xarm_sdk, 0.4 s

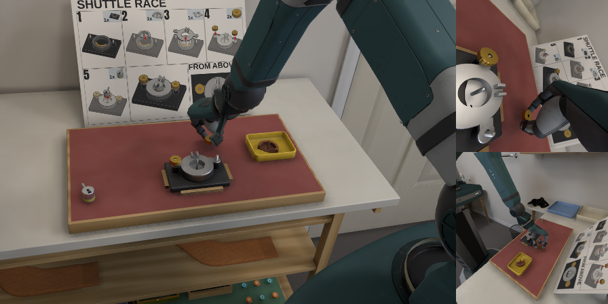R 670 -73 55, 11 -33 -94, 95 31 0, 9, tips 15 29 124, 16 63 125, 6 44 69. Base. Camera -46 398 689, 63 -47 -62, -53 -84 9
arm.set_servo_cartesian([669.6, -73.4, 54.8, 179.9, 20.1, 108.0])
arm.set_gripper_position(84)
arm.move_thumb(15.0, 29.1, 124.3)
arm.move_index(15.9, 63.4, 125.1)
arm.move_middle(6.0, 43.8, 69.0)
base.move(0.0, 0.0, 0.0)

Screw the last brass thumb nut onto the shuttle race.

arm.set_servo_cartesian([661.4, -70.7, 77.9, 179.9, 20.1, 108.2])
arm.set_gripper_position(0)
arm.move_thumb(15.8, 34.3, 123.2)
arm.move_index(16.4, 58.8, 124.0)
arm.move_middle(6.0, 43.8, 67.1)
